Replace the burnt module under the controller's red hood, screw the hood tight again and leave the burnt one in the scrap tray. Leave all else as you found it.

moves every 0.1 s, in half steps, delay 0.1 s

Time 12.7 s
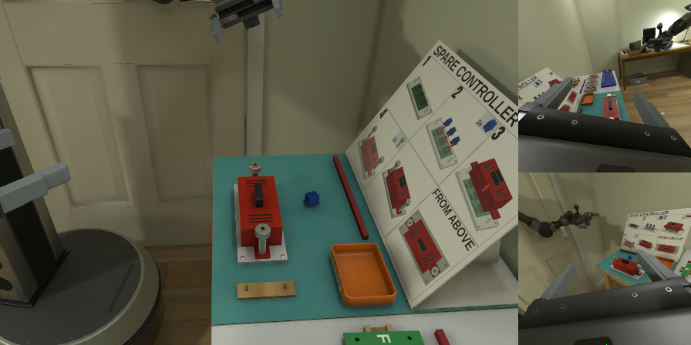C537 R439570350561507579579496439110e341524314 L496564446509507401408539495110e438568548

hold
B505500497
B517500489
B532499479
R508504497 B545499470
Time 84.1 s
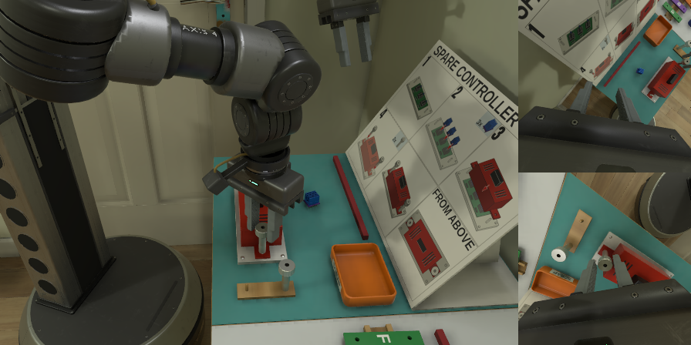C537 R504625374500600500430500572031e458533343 L549584450523590463415500447044e514525533

R500500500500612500500e500500500
R500500500500612500500e502498501
R498500499500614500500
R500498500500612500500
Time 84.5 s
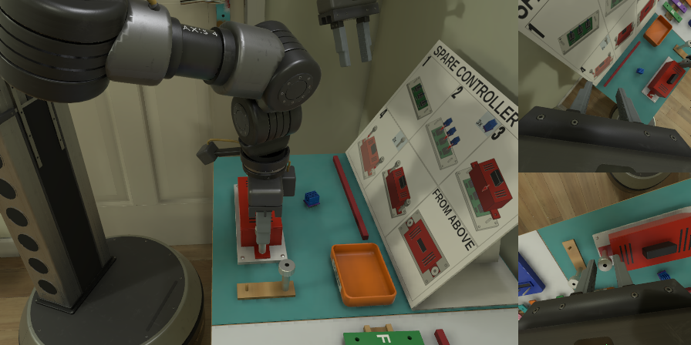C537 R504625374500600500506500600031e458533343 L549584450523590463415500447044e514526533

R498500499500606500500e492518503
R500500500500568500500
hold
hold
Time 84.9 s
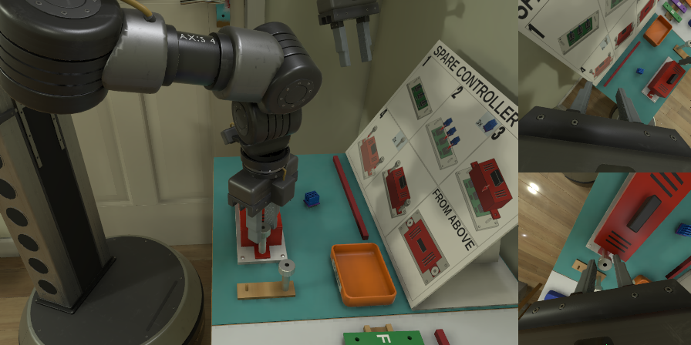C537 R504625374500600500562500578031e457536344 L549584450523590463415500447044e514525533

R500500500500500500469
hold
hold
R498500499
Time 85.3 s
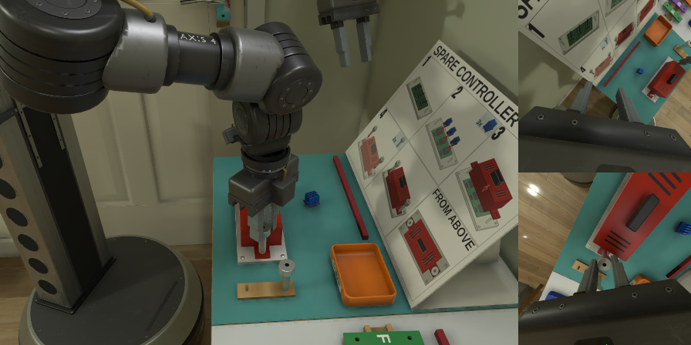C537 R505625374500600500563500578024e457536344 L549584450523590463415499447044e514526533

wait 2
R498500499500454500500
R498500499500406500500
R498500499500388500500
R498500499500386500500e512472497
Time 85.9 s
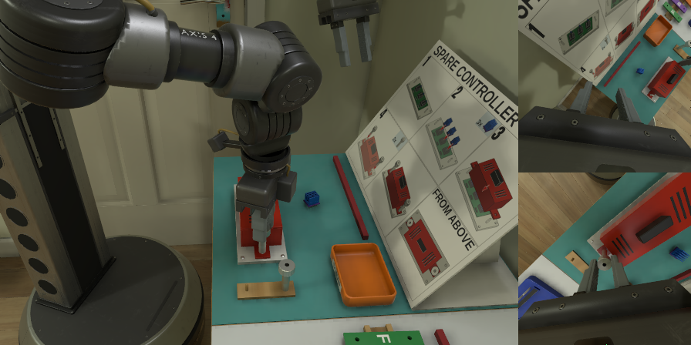C537 R505625374500600500525500597024e457534343 L549584450523590463415499447044e514526533

R498500499500384500500
R498500499500386500500
R498500499499386502500
R498500499498386499500
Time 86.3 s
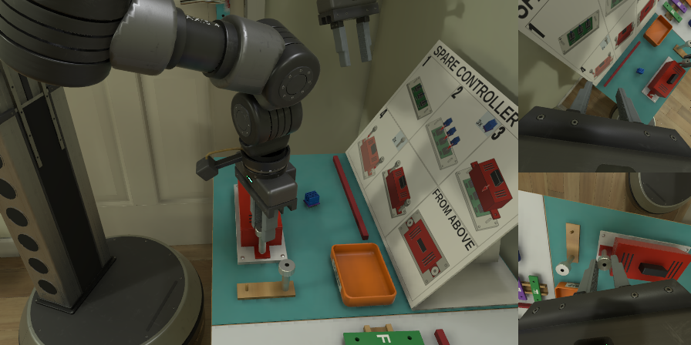C537 R505625374500600500444500583024e459529343 L549584450523590463415500447044e514526533

R498500499498386499500e513470501
R499500497500388500500
R499500497499386502500
R499500497498388499500
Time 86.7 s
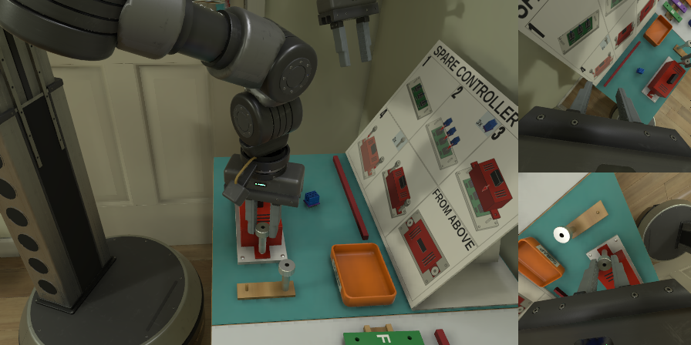C537 R504625374500600501401500514024e462523343 L549584450523590463415500447044e514526533

R499500497498386499500e517468510
R499500497498388499500
R499500497498386499500
R501500498500386500500
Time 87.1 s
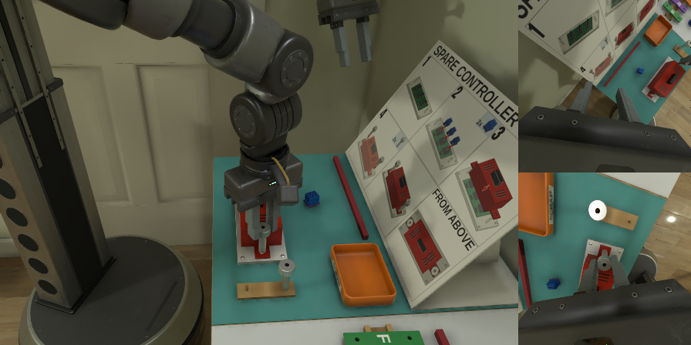C537 R504625374500600500424500435024e465517345 L549584450523590463415500447044e514526533

R501500498500388500500
R501500498500388500500e506490507
R501500498498388499500e501498503
R501500498498386499500e498500499
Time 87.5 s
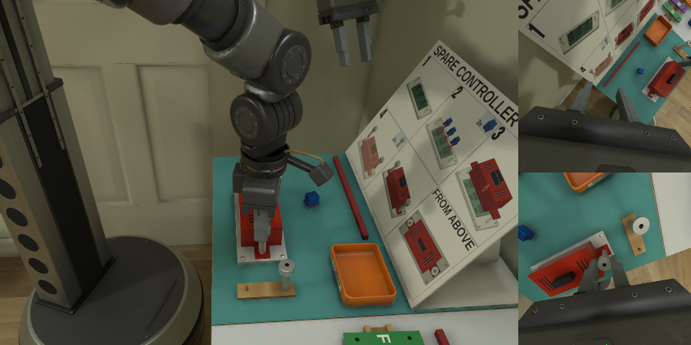C537 R504625374500600500496500400024e467513347 L549584450523590463415499447044e514526533

R501500498500386500500e500500500
R500500500500388500500e500500500
R500500500500386500500e503498503
R500500500500388500500e498498499
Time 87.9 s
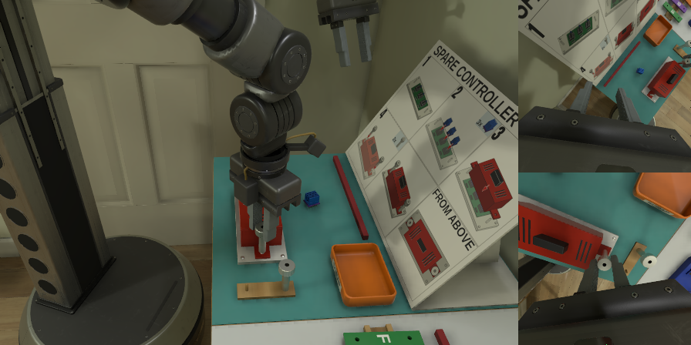C537 R504624374500600500572500431024e467513347 L549584450523590463415499447044e514526533

R500500500500388500500e498502499
R500500500500394500510
R500500500500434500507e503496503
R500500500500474500500
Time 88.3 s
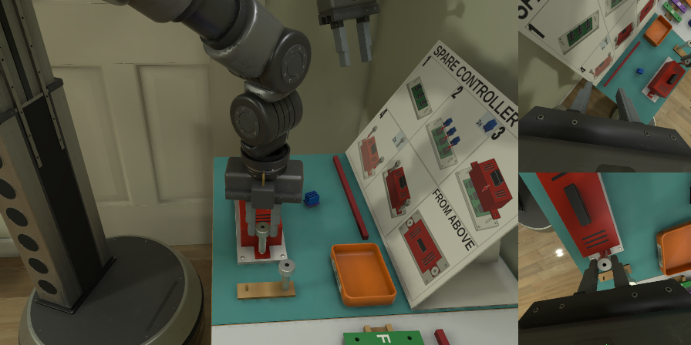C537 R504624374500600500600500501024e468513348 L549584450523590463415500447044e514525533

hold
hold
hold
R499500502500548500500
R499500502500594500500
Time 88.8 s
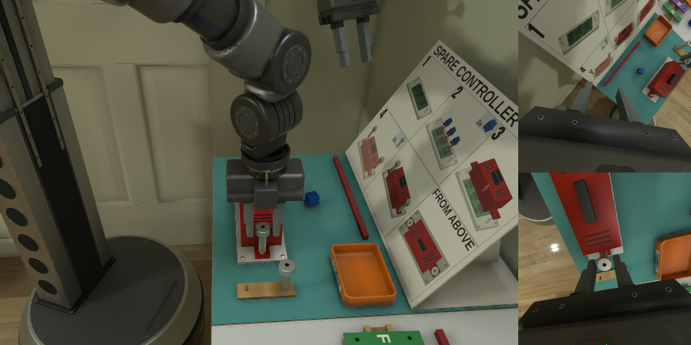C537 R504625374500600500600500506031e468513348 L549584450523590463415500447044e514526533

R500500500500612500500
R498500499500614500500
R498500499500614500500
R500500500500612500500
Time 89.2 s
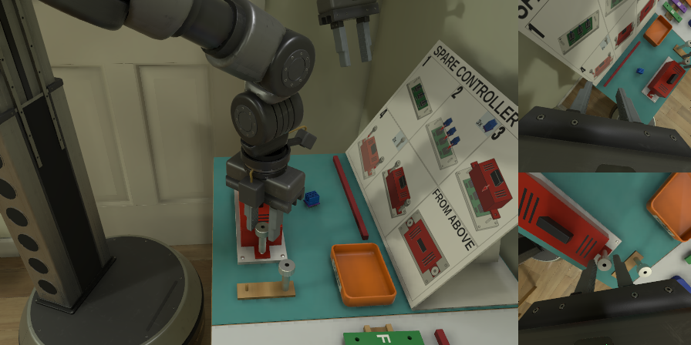C537 R504624374500600500577500436031e465518345 L549584450523590463415499447044e514526533

R500500500500614500500
R500500500500614500500
R500500500500612500500
R500500500500612500500
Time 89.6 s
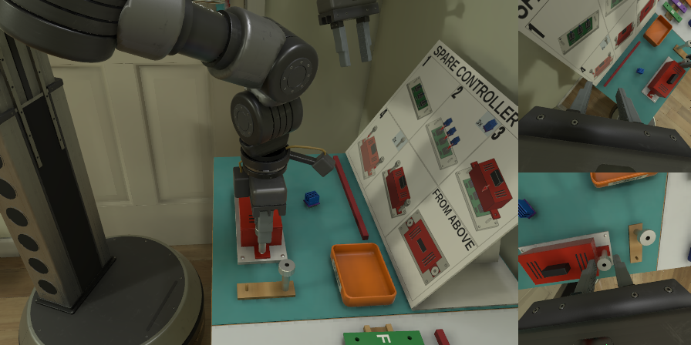C537 R504624374500600500503500400031e462524343 L549584450523590463415499447044e514526533

R498500499500614500500
R500500500499614502500
R500500500499612502500e494518504
R499500502500612500500
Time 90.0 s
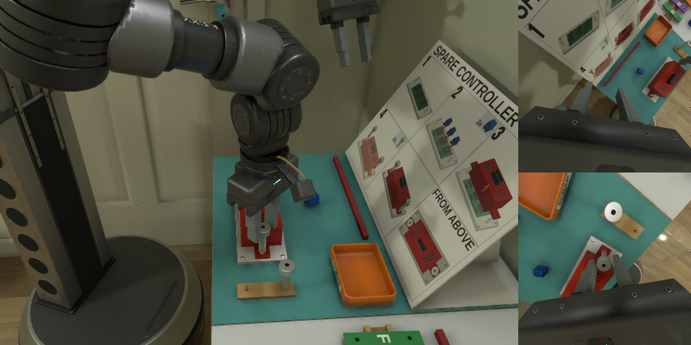C537 R504624374500600500428500430031e459530343 L549584450523590463415500447044e514526533

R500500500498614499500e496508500
R500502500500614500500e501502503
R500500500500612500500e502498501
R497500501500612500500e503496499
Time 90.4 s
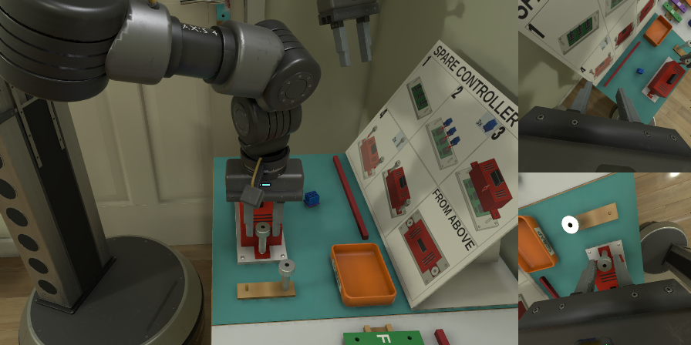C537 R504625374500600500400500506031e458532343 L549584450523590463415500447044e514525533

R500498500500612500500
R500500500500614500500e502500501
R498502499500614500500
R502498501500614500500e503500503
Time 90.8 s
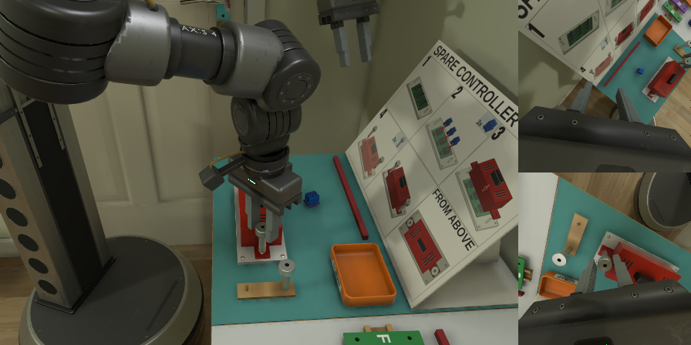C537 R504625374500600500438500578031e458532343 L549584450523590463415499447044e514526533

R498500499502612501500e502498501
R502498501500612500500e502496501
R498500499500612500500
R500500500500606500500
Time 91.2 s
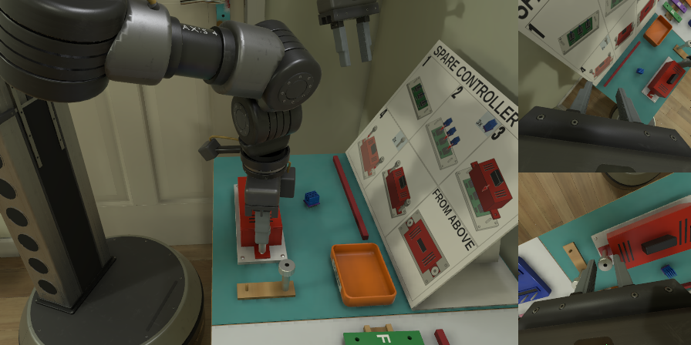C537 R504625374500600500517500599031e458533343 L549584450523590463415500447044e514526533

R498500499500568500500
R499500502500526500500
hold
R500500500500498500469
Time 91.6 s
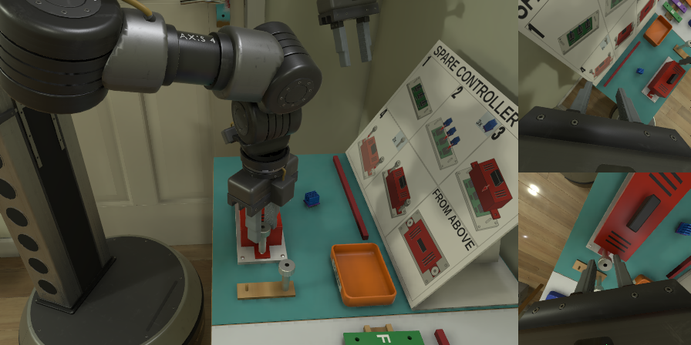C537 R504625374500600500563500578031e457536344 L549584450523590463415500447044e514526533

hold
R500500500500500500500
hold
hold
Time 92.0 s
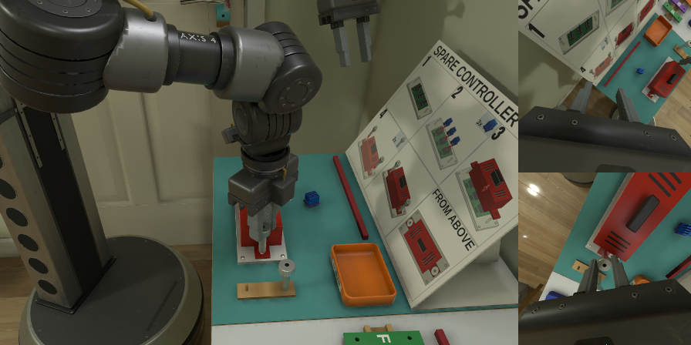C537 R504625374500600500563500578024e457536344 L549584450523590463415499447044e514526533

hold
R500498500500456500500e506484496
R500498500500414500500
R500498500500396500500
R498498499500396500500
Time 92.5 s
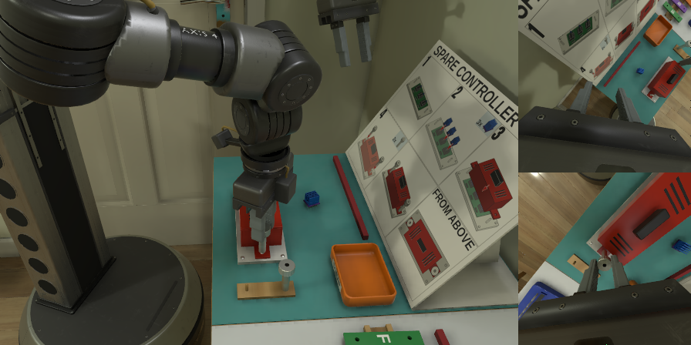C537 R504625374500600500536500593024e458533343 L549584450523590463415500447044e514526533

R498498499500396500500
R498498499500394500500e514474502
R498498499500396500500
R498498499500396500500
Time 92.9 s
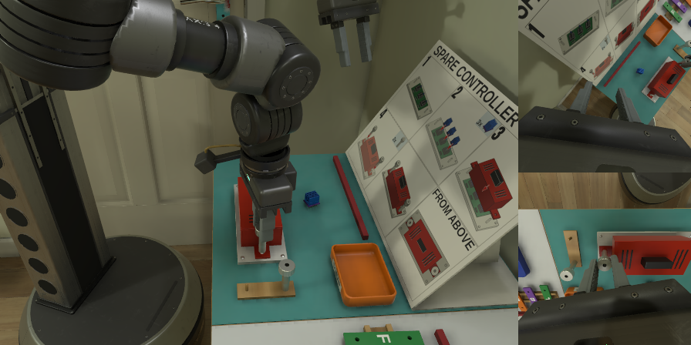C537 R504625374500600500460500592024e460529343 L549584450523590463415499447044e514526533

R498498499500396500500
R500498500500394500500e514470504
R498498499498396499500
R498498499498396499500
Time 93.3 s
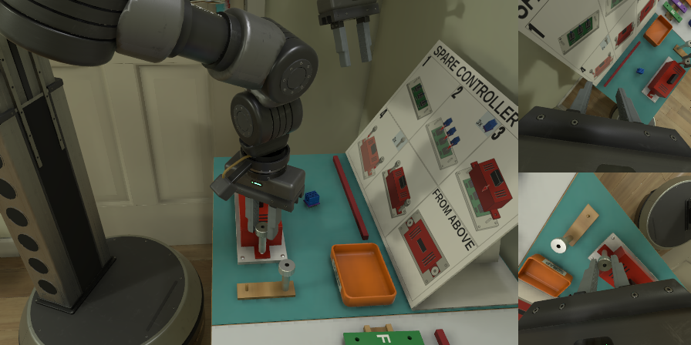C537 R504625374500600501407500537024e462523343 L549584450523590463415500447044e514526533

R498496499498394499500
R498496499500394500500e516470509
R500496500500396500500
R500496500498396499500
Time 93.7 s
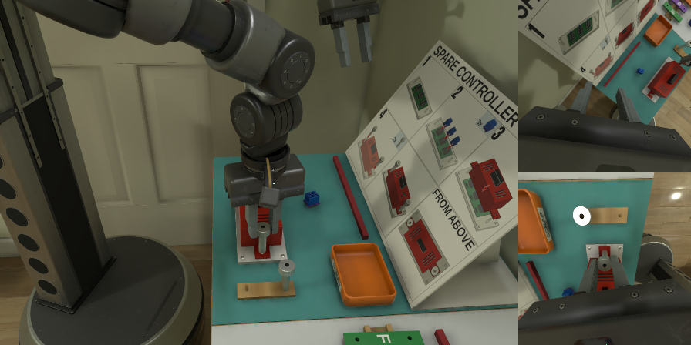C537 R504624374500600501408500461024e465518345 L549584450522590463415499447044e514526533

R498496499498396499500
R498496499500396500500e506484505
R498496499500398500500e502492501
R498496499500394500500e502496501
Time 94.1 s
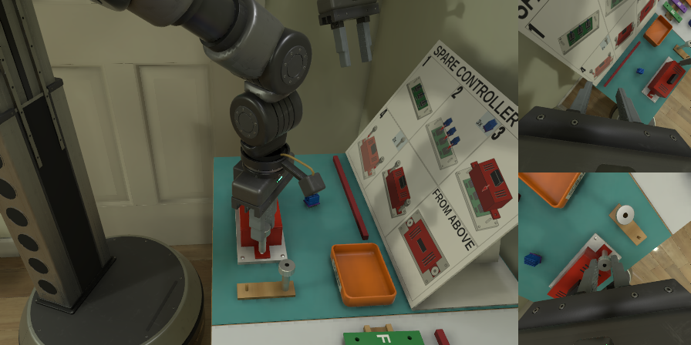C537 R504624374500600500461500408024e467513347 L549584450522590463415499447044e514526533

R498496499500394500500e502498501
R498496499500396500500e502500501
R500496500500396500500e500498500
R500498500500402500500e500500500
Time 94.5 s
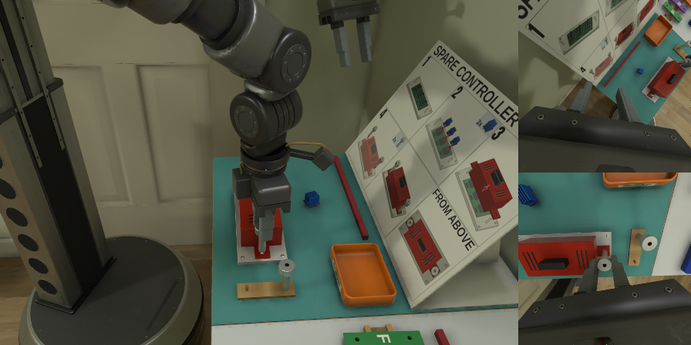C537 R504624374500600500537500407024e467513347 L549584450523590463415499447044e514526533

R500496500500438500500
R500496500
R500496500500496500500
hold
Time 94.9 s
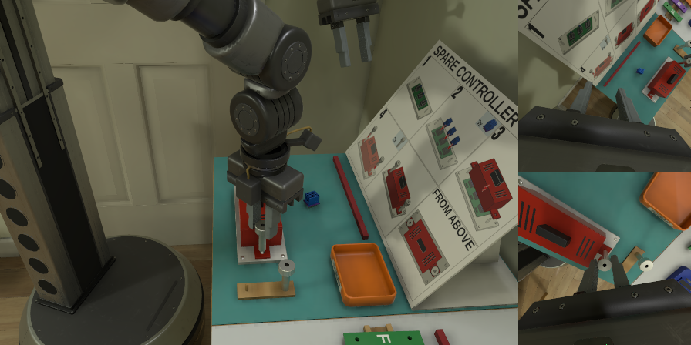C537 R504623374500600500575500434024e467512347 L549584450522590463415499447044e514526533

hold
hold
R500482500500510500500
R497466497500518500500
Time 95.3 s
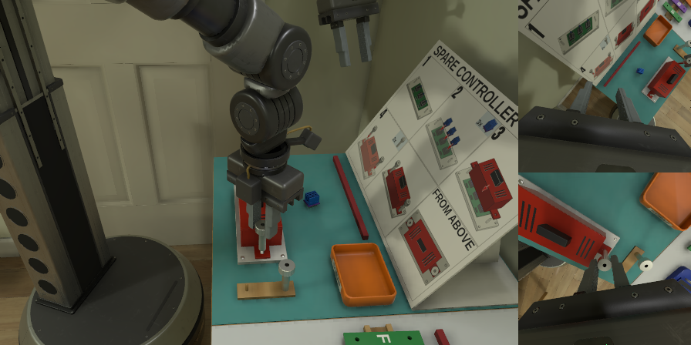C537 R504623374500600500575500434024e467512347 L549584450523590463415500447044e514526533

R490470473500524500500
R484484449500530500500
R478496437500532500500
R478502437500532500500
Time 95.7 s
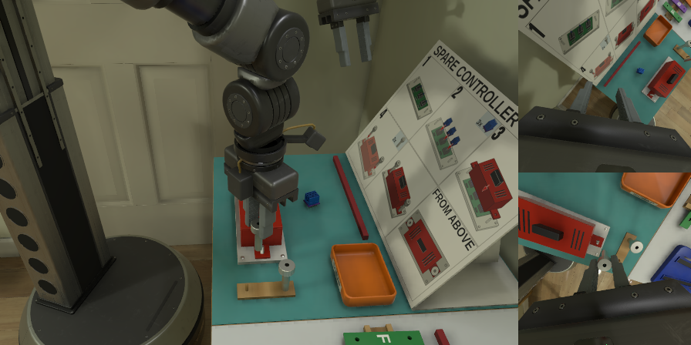C537 R502618367500600500560500420024e464509341 L549584450523590463415499447044e514526533

R482512443500532500500
R486516454500528500500
R490512473500518500500
hold
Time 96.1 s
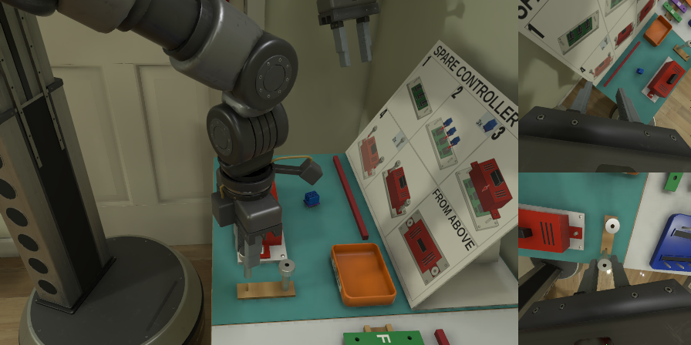C537 R498620356500600500542500409024e458511333 L549584450523590463415500447044e514526533

hold
R500500500
R500502500
R500508500
R500514500
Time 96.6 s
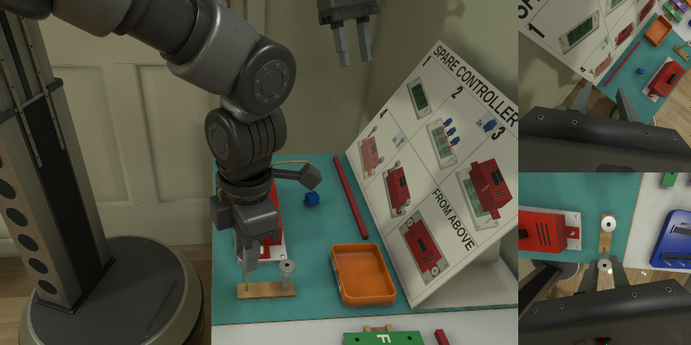C537 R498621355500600500541500409024e457511332 L549584450523590463415499447044e514526533

R500518500
R500522500
R499522502
R500522500
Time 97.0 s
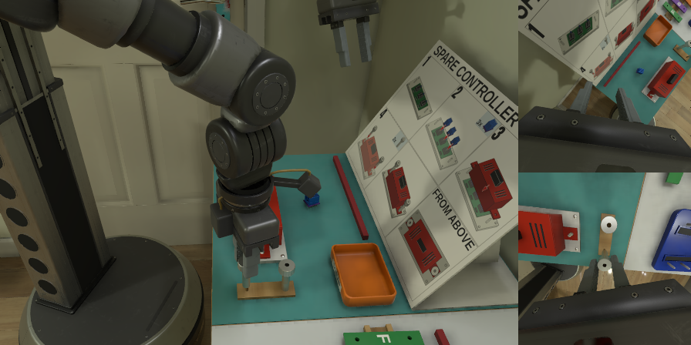C537 R498624355500600500541500409024e458514333 L549584450523590463415500447044e514526533

R500512500
hold
hold
R498502499500500500512
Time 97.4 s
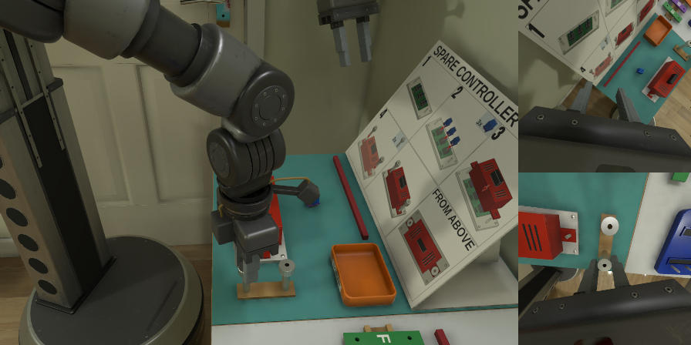C537 R498627355500600500541500409024e458516334 L549584450523590463415500447044e514526533

hold
hold
hold
hold
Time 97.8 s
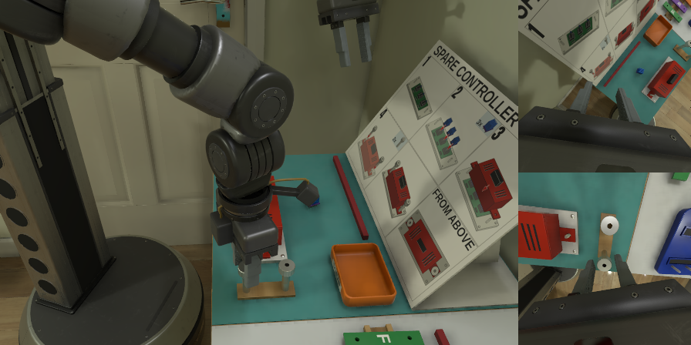C537 R498627355500600500541500409036e458516334 L549584450523590463415500447044e514526533

hold
R502476501 L469514471500508500500e505492485
R502456501501502498500 L439528441502518501497e505498465
R503452499502508490500 L423534427503520499500
R503460499503518479500 L421536427502520501500
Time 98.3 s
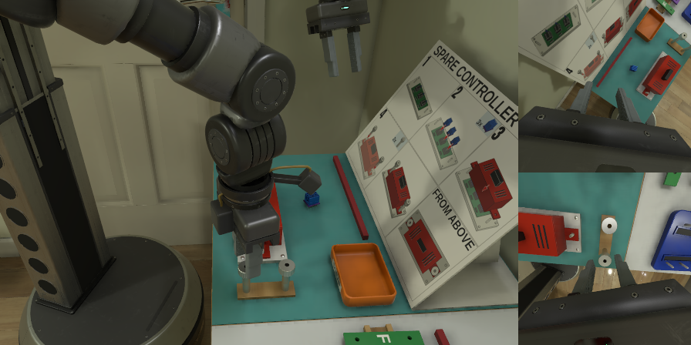C537 R499621356502600500540499408036e457513333 L541588442519590462411500455044e515525529

R504464500504522473500 L425534428500520500500
R503466503506522472500 L426534426500522500500
R499468506508522473500 L427536429500522500500
R495470506509522471500 L427536429500522500497
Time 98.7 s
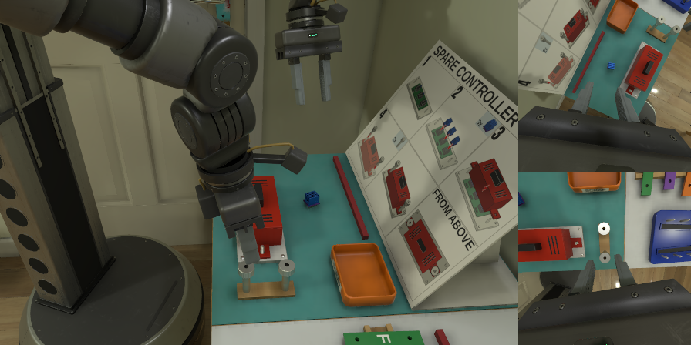C537 R499614356521598502525496403036e449509323 L525595427513591460405500469041e513531517

R487476509509522471500 L428534427498520499500
R482480510510520474500 L429534430497520501500
R486488507507512484500 L431538429497520501500
L440546433498518499500
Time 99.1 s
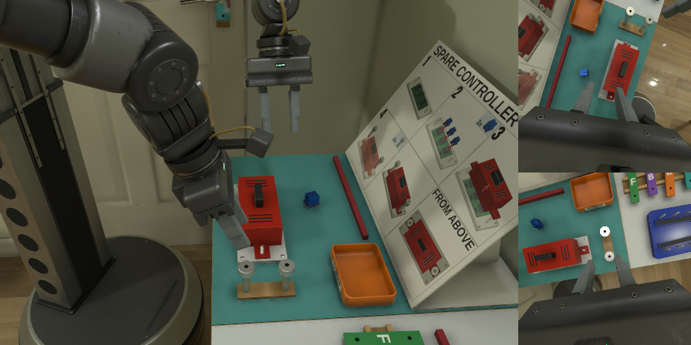C537 R496609357540592503509499400036e437510315 L510603411507590457401500484038e510537504

L462556443498512499500
L481562454500506500500
L494542475500502500500
L499514493
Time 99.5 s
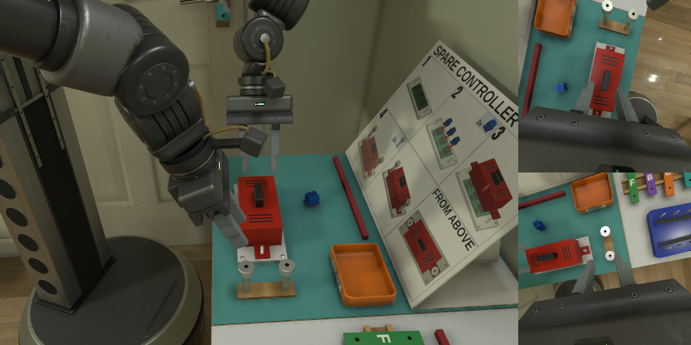C537 R496609358540591504509500400036e435511313 L503615400503590457400500492038e503543492

hold
hold
hold
hold
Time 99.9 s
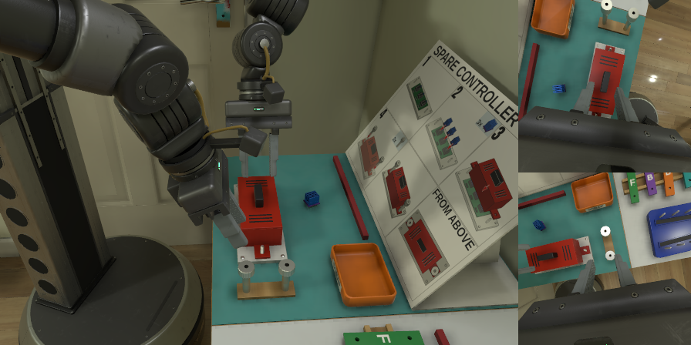C537 R496609358540591504509500400036e435511313 L502615400504590457400500491038e503544491

hold
hold
hold
L501516494500500500496
L502534486500500500494
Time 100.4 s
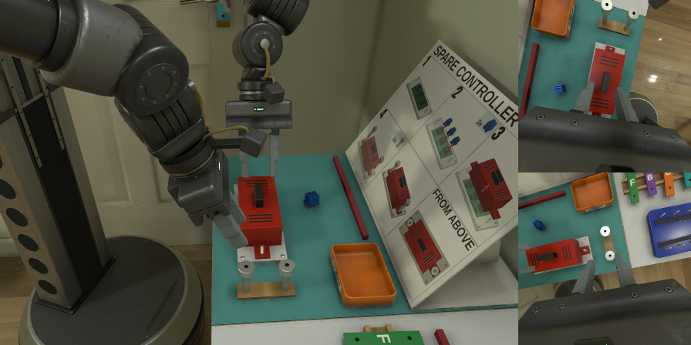C537 R496609358540591504509500400036e435511313 L503615399504590457400500491038e503544491

L501542478
L501538478
L501524489
L499508497
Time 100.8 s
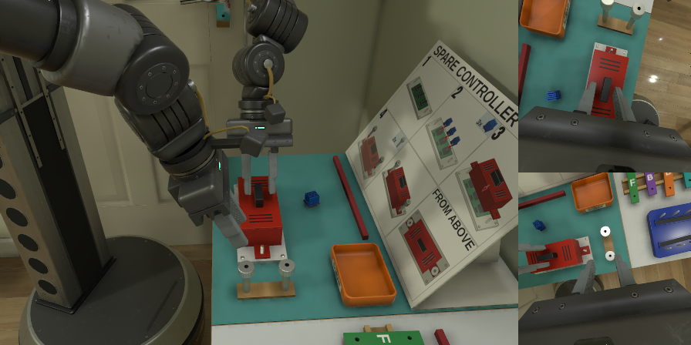C537 R496609358540591504509500400036e435511313 L503623396504590457400500491032e499546486

hold
L500498500500500500468
hold
L500500500
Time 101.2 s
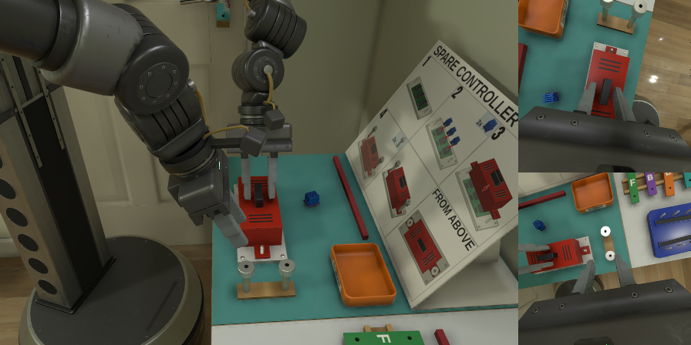C537 R496609358540591504509500400036e435511313 L503624395504590457400500491032e499547486

hold
hold
hold
hold
hold
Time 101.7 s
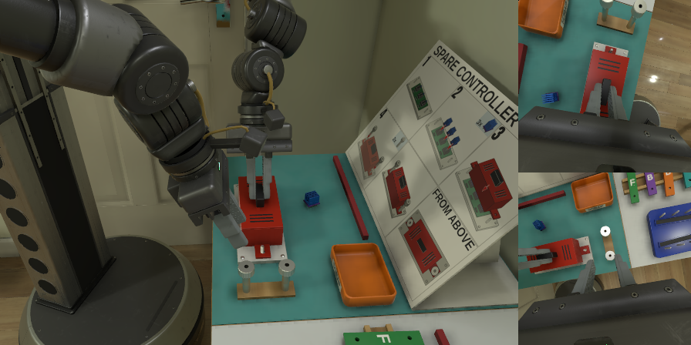C537 R496609358540591504509500400036e435511313 L503624395504590457400500492013e499546486

L502484501
L502464501
L501442498
L503432503
